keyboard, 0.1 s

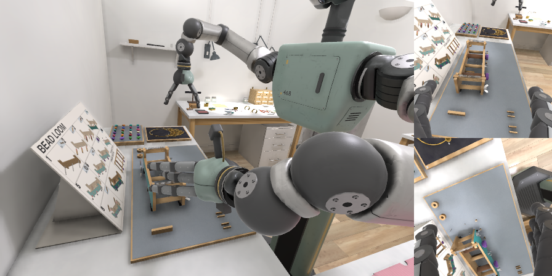R -97 195 914, 1 100 0, 100 0 3, 126, tips 0 -76 145, 23 74 147, 0 74 147, -23 74 147. L 2 233 389, -35 37 86, 93 0 38, 126, tips 0 76 145, 23 -102 129, 0 -74 146, -23 -102 129. Camera 456, 3 37 93, 100 -9 0

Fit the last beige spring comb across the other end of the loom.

esc
